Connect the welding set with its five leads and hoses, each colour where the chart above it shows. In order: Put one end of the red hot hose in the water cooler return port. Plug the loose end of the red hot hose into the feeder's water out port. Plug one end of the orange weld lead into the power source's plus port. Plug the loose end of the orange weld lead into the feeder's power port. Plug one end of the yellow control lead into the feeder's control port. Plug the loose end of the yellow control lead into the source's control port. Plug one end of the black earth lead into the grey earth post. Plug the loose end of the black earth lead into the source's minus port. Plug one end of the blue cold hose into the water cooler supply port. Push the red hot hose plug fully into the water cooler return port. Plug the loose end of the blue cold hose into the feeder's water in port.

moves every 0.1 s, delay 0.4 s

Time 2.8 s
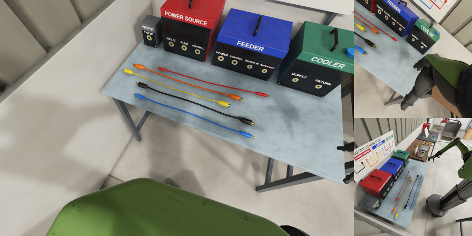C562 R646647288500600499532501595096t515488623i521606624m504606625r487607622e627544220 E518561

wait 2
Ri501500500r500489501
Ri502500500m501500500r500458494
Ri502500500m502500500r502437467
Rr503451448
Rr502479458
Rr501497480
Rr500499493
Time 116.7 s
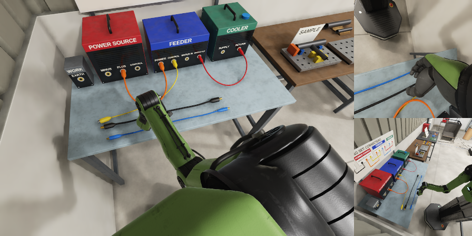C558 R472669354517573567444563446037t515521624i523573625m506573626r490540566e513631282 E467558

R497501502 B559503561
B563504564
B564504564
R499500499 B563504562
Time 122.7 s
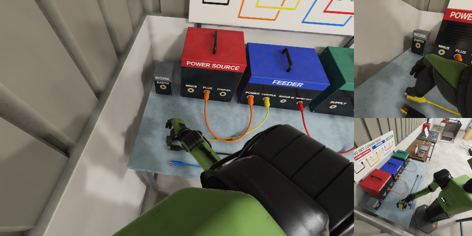C558 R491682346456589509502492600037t515521624i523573625m506572625r490540566e555632256 E467558

R489505500500499500500m500501500
R479512500499499501500t501505500i500498500m500499500
R480517500498499501500t500501500
R488519500497500499500t500506500i500497500m500497500r500500499
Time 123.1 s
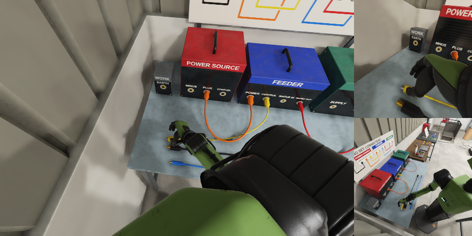C558 R494683344456590508503492600037t515521624i523573625m506572625r490540566e558631255 E467558

R495518500t500499500i500499500m500500501r500500501
R499515500498500499500t500497500i500501500r500500501
R500509499m500502500
R501502499m500501500
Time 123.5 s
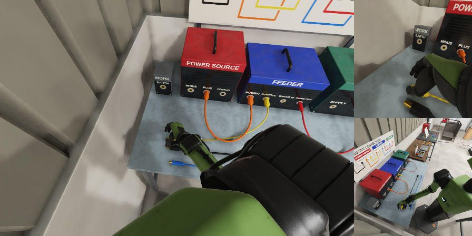C558 R488688344456589506502494600033t515524624i523572625m506572625r490540566e551633256 E467558

R508500498
R516500499501501499500
R519499500501500498500
R517500500500500498500
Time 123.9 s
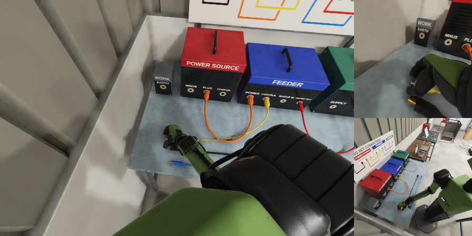C558 R487694344457590503502497600035t515522624i523571625m506572625r490540566e547634257 E467558

R510500499
hold
R500500500
Rt500504500i500496500m500496500
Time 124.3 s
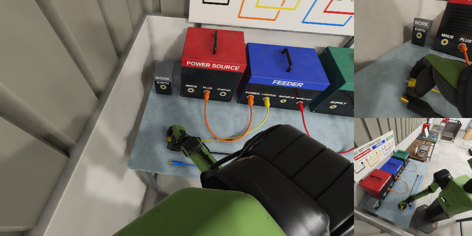C558 R492694344458591505502496600036t515521624i523572625m506572625r490540566e552633257 E467558

R500500500500500500500i500495500m500495500
Rt500504500i500495500m500495500
Rt500503500i500495500m500495500
R500500500t500503500i500495500m500495500
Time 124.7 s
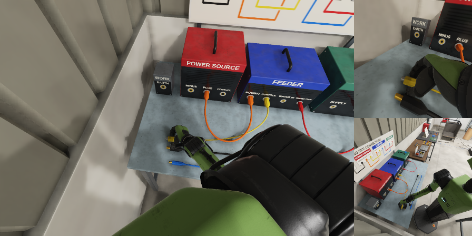C558 R495694343459591505503496600036t515521624i523572625m506572625r490540566e555633256 E467558

Rt500503500i500495500m500495500
Rt500501500i500495500m500495500
Rt500506499i500497499m500497499r500500499
Rt502521493i499491496m500491495r500500497
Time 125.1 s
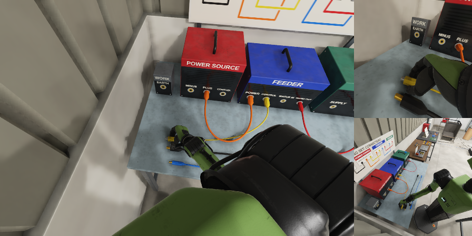C558 R495694343459591505503496600025t515526624i523566625m506566625r490540566e554633256 E467558

Rt504535486i497485494m499485492
Rt504537483i497482493m499483491r500500497
Rt504537484i497481493m499482492r500500497
Rm499482491r500500497
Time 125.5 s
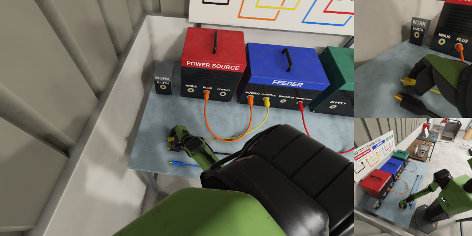C558 R495694343459591505503496600021t515526624i524562626m506562626r490540566e554633256 E467558

Rr500500497
Rr500501497
R500498500
R501490500501500500500r500501497
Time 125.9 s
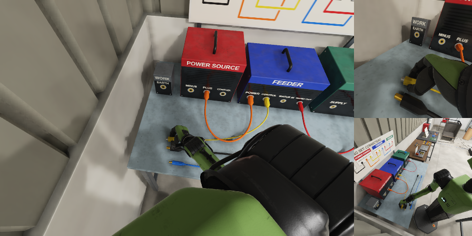C558 R495694343459591505503496600018t516529624i524562625m507562625r490541562e554633256 E467558

R503480499503499501500
R508474496503499501500
R512474494503499500500r500501499
R509484495
